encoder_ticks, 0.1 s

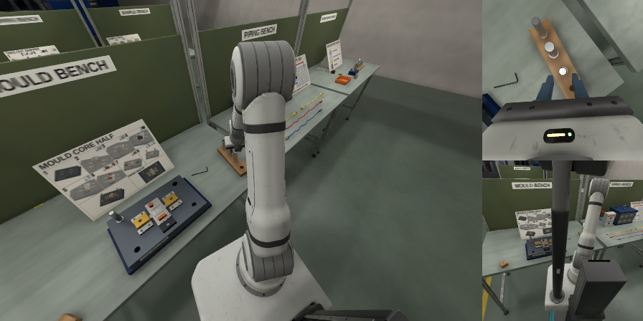R joints 18 22 122 3 14 -4, 553 -162 130, 37 -11 -92, -30 -95 0, 36. Torso joints 533. Base. Head -29 47. Camera -7 112 714, 60 -33 -73, -48 -88 0
2258,2293,3435,2080,2204,2005,36,533,0,0,2048,1722,2581

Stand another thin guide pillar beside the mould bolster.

2258,2323,3427,2085,2183,2000,36,533,0,0,2048,1722,2583
